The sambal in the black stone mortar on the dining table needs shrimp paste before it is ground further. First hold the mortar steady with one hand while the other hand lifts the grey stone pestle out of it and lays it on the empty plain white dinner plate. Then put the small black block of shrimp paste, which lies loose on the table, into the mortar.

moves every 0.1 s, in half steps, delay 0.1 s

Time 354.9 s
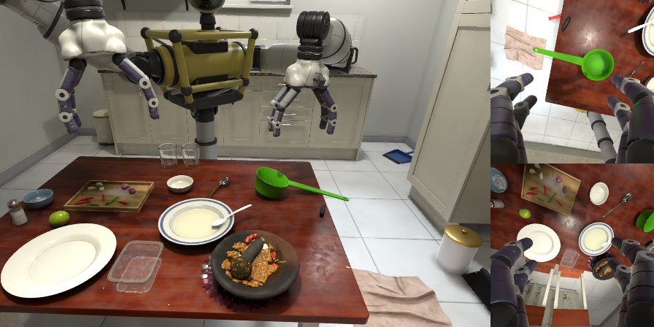C527 R409562444513599496592489537177t529398734i529601735m471601735r471399735e302475511 L550590503497600496403496476177t529602735i529399735m471399735r471601735e606543605

R483514506488474481500t500506500i500488500m500488500r500512500 L503518442482490510500t500494500i500511500m500511500r500489500
R489512503490478485500t500507500i500489500m500489500r500511500 L501518441481488512500t500493500i500511500m500511500r500489500
R490512502490480488500t500508500i500489500m500489500r500511500 L501518443481488512500t500492500i500511500m500511500r500489500
R490510502490482488500t500508500i500488500m500488500r500512500 L502516449482488510500t500492500i500511500m500511500r500489500
R492512503488482489500t500509500i500488500m500488500r500512500 L500516450482488510500t500491500i500511500m500511500r500489500
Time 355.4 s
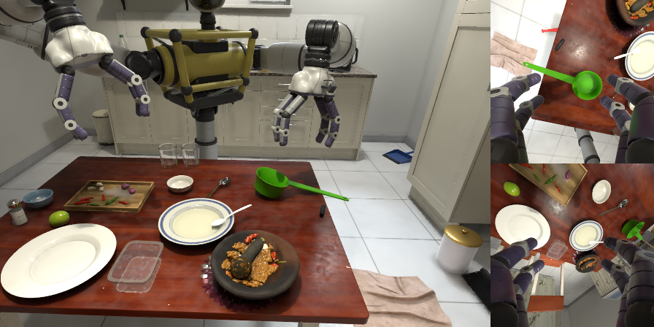C527 R407565444531594490578480559148t529409735i529583735m471583735r471417735e281501513 L550595487489598483407484467148t529591735i529417735m471417735r471583735e606541606

R494516500488482489500t500509500i500488500m500488500r500512500 L497516451482488510500t500491500i500512500m500512500r500488500
R497516500486482489500t500510500i500488500m500488500r500512500 L500518450480488509500t500491500i500512500m500512500r500488500
R499518499483480489500t500510500i500488500m500488500r500512500 L501520446479488510500t500490500i500512500m500512500r500488500
R498522496478476488500t500510500i500488500m500488500r500512500 L497522439476486513500t500490500i500512500m500512500r500488500
R510530490476474488500t500510500i500488500m500488500r500512500 L498524435475484515500t500490500i500512500m500512500r500488500
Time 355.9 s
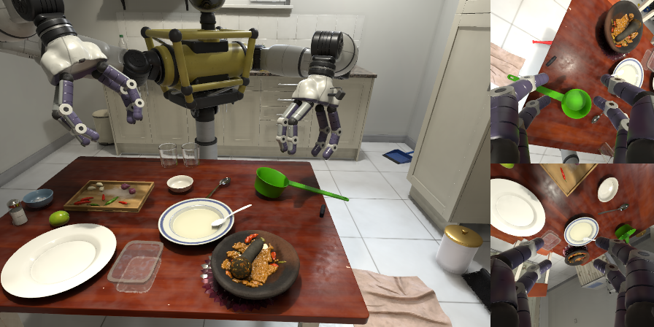C527 R406569444545588485563482576113t529425735i529564735m471564735r471436735e272514519 L550599473484593467413470460114t529575735i529435735m471435735r471565735e607549606

R519532485473474491500t500511500i500488500m500488500r500512500 L500524434475482515500t500490500i500512500m500512500r500488500
R532536481472476498500t500512500i500488500m500488500r500512500 L500522436475482515500t500489500i500512500m500512500r500488500
R546540475470476502500t500512500i500488500m500488500r500512500 L498524435472482515500t500488500i500512500m500512500r500488500
R559542470472476509500t500512500i500488500m500488500r500512500 L498526435473484513500t500488500i500512500m500512500r500488500
R561538467475478515500t500512500i500488500m500488500r500512500 L497526434473484513500t500488500i500513500m500513500r500487500
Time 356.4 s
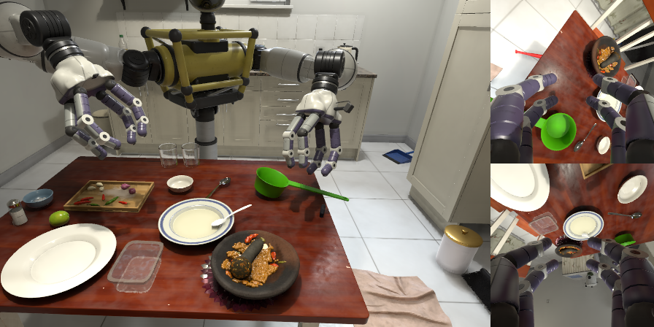C527 R415579438553582476540501591076t529444735i529545735m471545735r471455735e269520520 L549605454479582446425451455078t529557735i529454735m471454735r471546735e607561607

R559532470479482516500t500512500i500488500m500488500r500512500 L497522439476484513500t500487500i500513500m500513500r500487500
R552526475482484516500t500512500i500488500m500488500r500512500 L497522448478486512500t500487500i500506500m500506500r500494500
R545520476486486515500t500512500i500487500m500487500r500513500 L499516455479488510500t500487500i500505500m500505500r500495500
R542520479486488515500t500512500i500494500m500494500r500506500 L496516458480490509500i500502500m500501500r500498500
R538520478489490514500t500512500i500495500m500495500r500505500e567618418 L496518458485490507500t500495498i500512497m500512497r500488497
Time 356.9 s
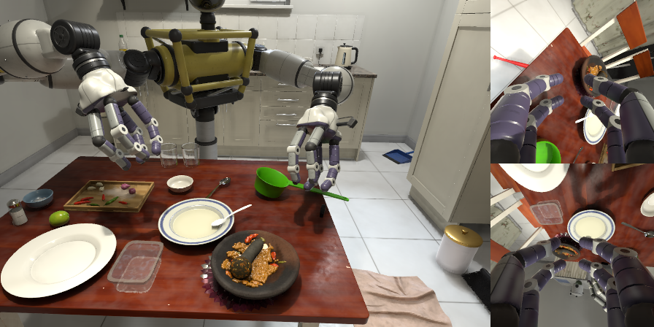C527 R428586431546584471522520595037t529464735i529526735m471526735r471474735e281539497 L549609439479570432436437456043t529537735i529468735m471468735r471532735e605572606

R538518481491488516500i500498500m500498500r500502500e573604426 L495520459485490507500t500498499i500502499m500502499r500498499
R541516481489488517500t500505497i500488496m500488496r500512496e579584431 L493518461485490507500t500493498i500508497m500508497r500492497
R549520478488486522500t500503499i500496499m500496499r500504499e593574428 L493524458485490507500t500499500i500499500m500499500r500501500
R553522473488484524500t500508498i500489496m500489496r500511496e608570426 L492526451483490509500t500497499i500505499m500506499r500495499
R559524470487480526500t500501502i500505502m500505502r500495502e618566430 L487530449485490507500t500501501i500494502m500494502r500506502
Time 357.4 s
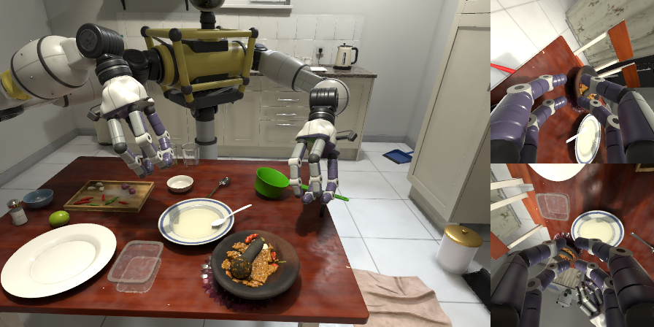C527 R439591425537587469505532595017t529475733i529518733m471518733r471482733e300563479 L547614427480560423445428458030t529531733i529475732m471475733r471525732e600580603

R563526469488478527500t500498501i500503501m500503501r500497501e621552436 L483530451485490507500
R563524469488478530500t500498502i500507503m500507503r500493503e624538442 L483528457487490505500
R566524469488478530500i500504501 L481532459490492504500t500500501
R566524469488478530500 L484528465
R564524470491478530500t500501500r500499500e598486463 L481526471
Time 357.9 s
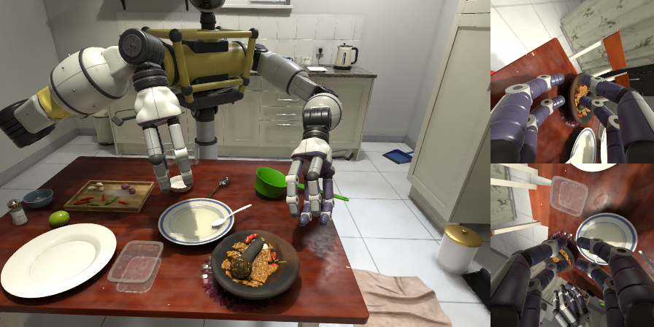C527 R455597417522592467475538589020t529477735i529522735m471522735r471478735e331575463 L543622414482552417452422461036t529531735i529470734m471469734r471530734e590588598

R566524469491476530500m500501500e585460468 L484522474
R563524466492476528500e584456472 L485520478
R566524466494474527500e586458477 L490514485
R566526463494476527500e584458481 L496508493
R567524464495474526500e583454485
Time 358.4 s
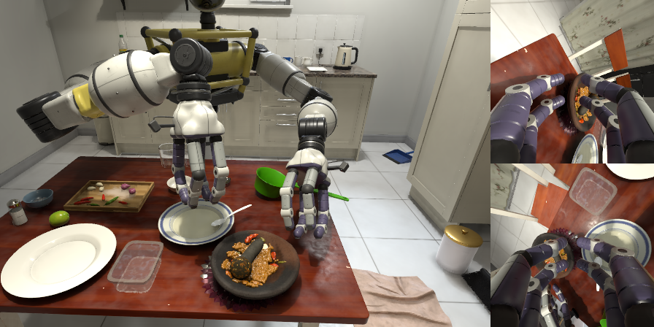C527 R472604408503594466445530578020t529477735i529523735m471523735r471478735e357567454 L540627408482552416452421462035t529531735i529470734m471469734r471530734e583589593

R566524466498474526500e587456489
R568526460498474526500 L500498500499500499500
R571530457498472526500
R570530459499472521500
R565528460499472518500
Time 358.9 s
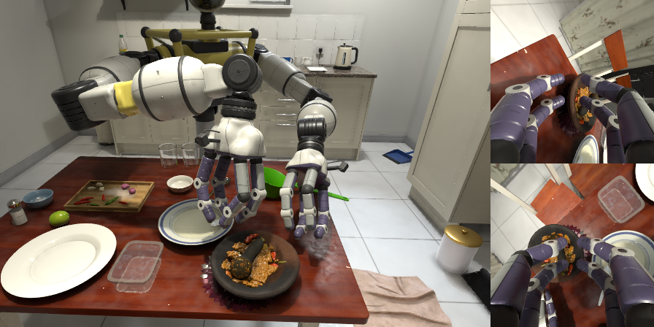C527 R489611398487593467421511561020t529477735i529523735m471523735r471478735e385557452 L540627408483551416451421462035t529531735i529470734m471469734r471530734e583590593

R556526465499472516500
R546524469499470513500
R528516479497480506500
hold
R501502499497498497500
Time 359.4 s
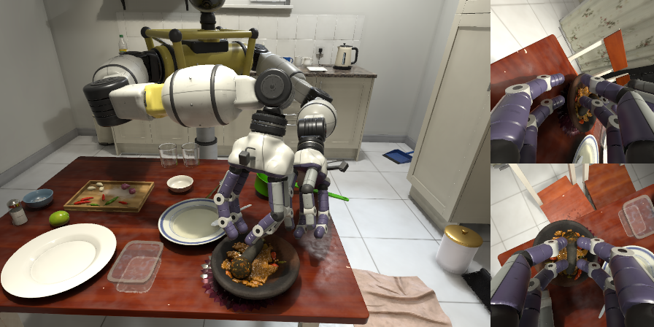C527 R501616390482592466410498543020t529477735i529523735m471523735r471478735e404555454 L540627408483551416451421462035t529531735i529470734m471469734r471530734e583590593

hold
hold
hold
R500516497 L494508494
R501532493500498500500 L490516490
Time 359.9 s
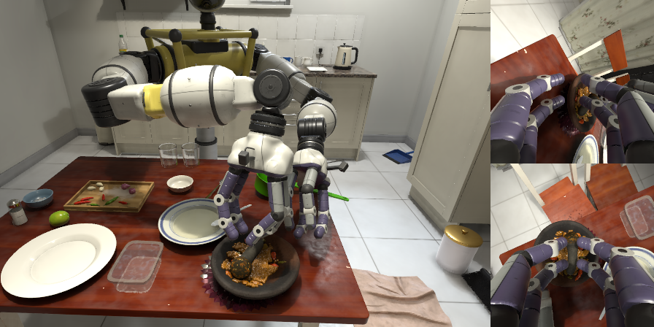C527 R501616390484592465409500542020t529477735i529523735m471523735r471478735e403555454 L540627408483551416451421462035t529531735i529470734m471469734r471530734e583590593

R500542492 L484522488
R500538494500498500500 L483522486
R501530496499496499500 L484518488
R500526494 L486516489
R500522494 L487514490
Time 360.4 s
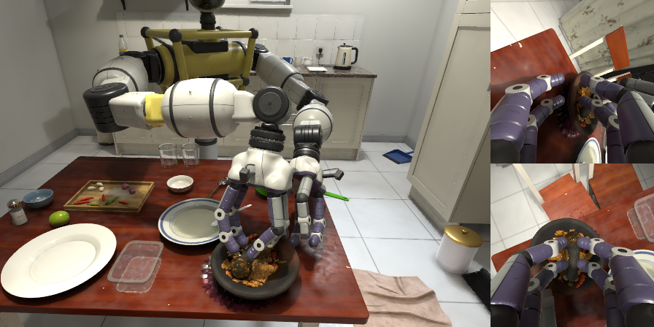C527 R501625388484592464408500540020t529477735i529523735m471523735r471478735e403559454 L536632405483551416451421462035t529531735i529470734m471469734r471530734e578591590

R500518497 L488512492
R500510497
L499502499
L500500500
hold
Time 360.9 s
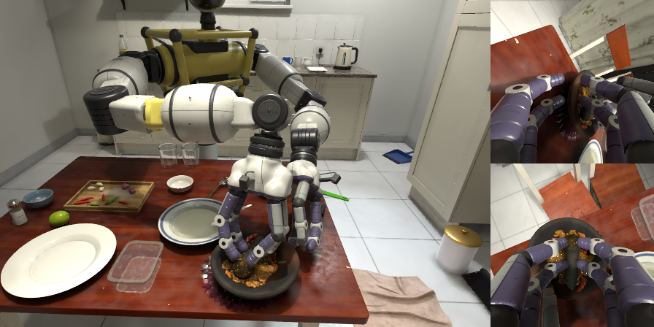C527 R501629387484592464408500540020t529477735i529523735m471523735r471477735e403561454 L534634403483551416451421462035t529531735i529470734m471469734r471530734e575592589

hold
hold
hold
hold
hold
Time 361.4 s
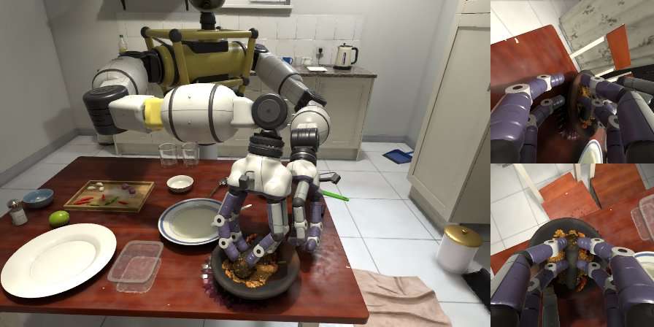C527 R501628387484592464408500540020t529477735i529523735m471523735r471477735e403561454 L534634403483551416451421462035t529531735i529470734m471469734r471530734e575592589

hold
hold
hold
hold
hold
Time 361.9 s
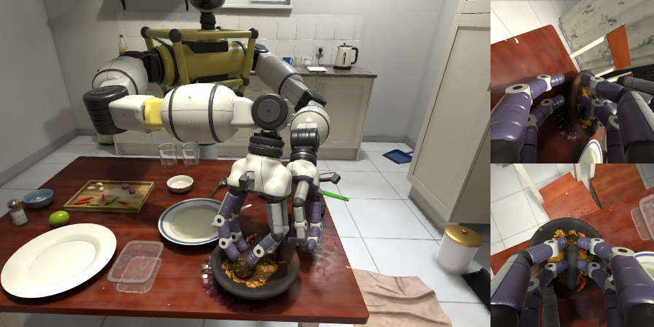C527 R501628387484592464408500540020t529477735i529523735m471523735r471477735e403561454 L534634403483551416451421462035t529531735i529470734m471469734r471530734e575592589

hold
hold
hold
hold
hold
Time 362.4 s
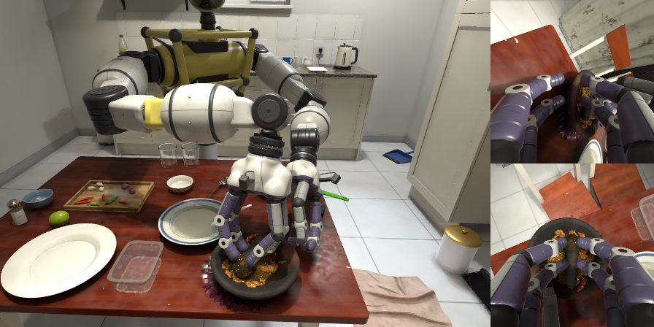C527 R501628387484592464408500540020t529477735i529523735m471523735r471477735e403561454 L534634403483551416451421462035t529531735i529470734m471469734r471530734e575592589

hold
hold
hold
hold
hold
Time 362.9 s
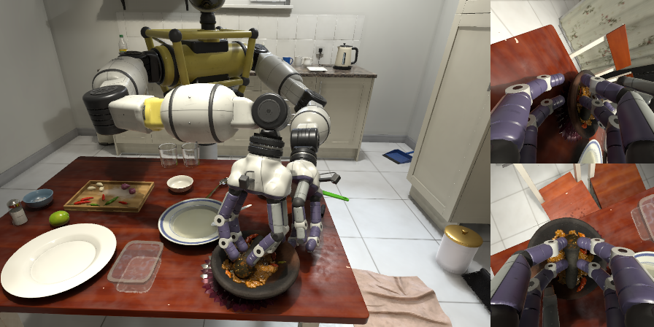C527 R501628387484592464408500540020t529477735i529523735m471523735r471477735e403561454 L534634403483551416451421462035t529531735i529470734m471469734r471530734e575592589

hold
hold
hold
hold
hold
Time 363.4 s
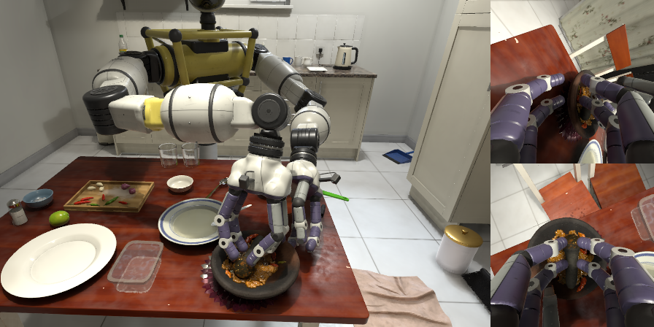C527 R501628387484592464408500540020t529477735i529523735m471523735r471477735e403561454 L534634403483551416451421462035t529531735i529470734m471469734r471530734e575592589

hold
hold
hold
hold
hold
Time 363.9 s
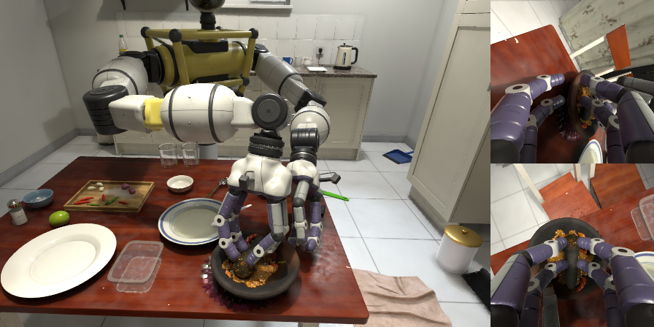C527 R501628387484592464408500540020t529477735i529523735m471523735r471477735e403561454 L534634403483551416451421462035t529531735i529470734m471469734r471530734e575592589

hold
hold
hold
hold
hold
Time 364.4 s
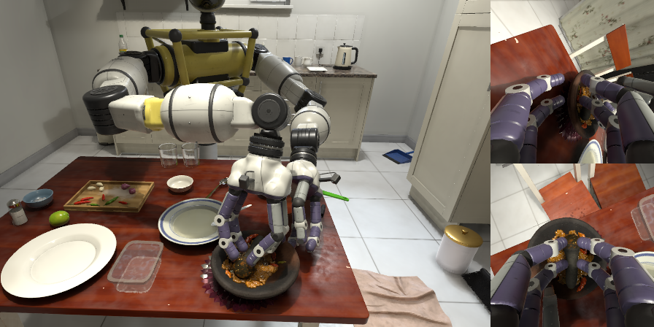C527 R501628387484592464408500540020t529477735i529523735m471523735r471477735e403561454 L534634403483551416451421462035t529531735i529470734m471469734r471530734e575592589

hold
hold
hold
Lt500494499i500504500m500504500r500496500
Lt500494499
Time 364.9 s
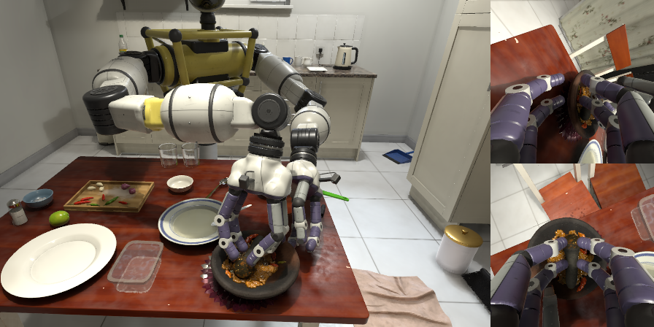C527 R501628387484592464408500540020t529477735i529523735m471523735r471477735e403561454 L534634403483551416451421462035t529531735i529470734m471469734r471530734e575592589

Lt500495500i500504500m500504500r500496500
Lt500496500i500504500m500504500r500496500
Lt500496500i500504500m500504500r500496500
Lt500496500i500504500m500504500r500496500
Lt500496500i500504500m500504500r500496500
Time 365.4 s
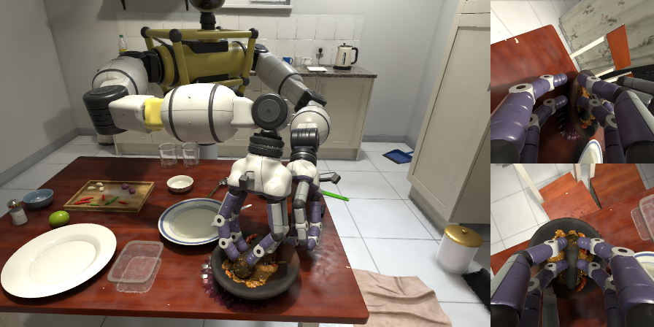C527 R501628387484592464408500540020t529477735i529523735m471523735r471477735e403561454 L534634403483551416451421462020t529522734i529476734m471476734r471524734e575592589

Lt500496500i500504500m500504500r500496500
Lt500496500i500504500m500504500r500496500
Lt500496500i500504500m500504500r500496500
Lt500496500i500504500m500504500r500501500
Lt500496500i500504500m500499500r500501500
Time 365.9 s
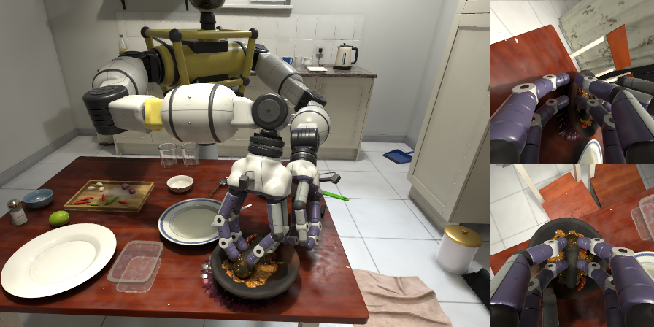C527 R501628387484592464408500540020t529477735i529523735m471523735r471477735e403561454 L534634403483551416451421462007t529515734i529482734m471481735r471519735e575592589

Lt500496500i500504500m500499500
Lt500496500i500504500
Li500504500
Li500505500
Li500503499m500504499r500496499
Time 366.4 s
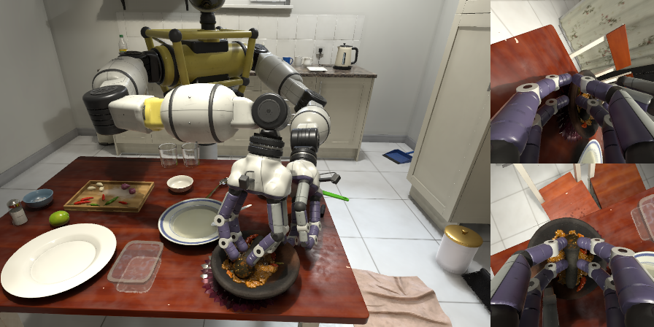C527 R501628387484592464408500540020t529477735i529523735m471523735r471477735e403561454 L534634403483551416451421462000t529510734i529487735m471480735r471520735e575592589

Lt500498499i500503498m500505498
hold
Lt500497499i500504499m500505499r500496499
Li500504499
hold
